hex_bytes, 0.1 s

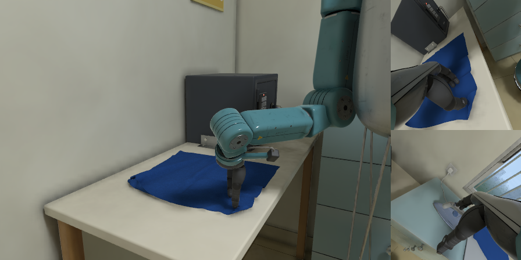R 677 -124 947, 0 100 0, 51 0 86, 96, tips 15 -12 123, 21 106 124, 4 106 125. L 96 322 640, 0 100 -1, -10 -1 -100, 41, tips 15 -19 124, 21 -75 125, 5 -75 125. Camera 1091, 0 23 97, 100 1 0

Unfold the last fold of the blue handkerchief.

8008008008008008000008008008008008008008008008008127FB80C800800800933800800800800800800800800800
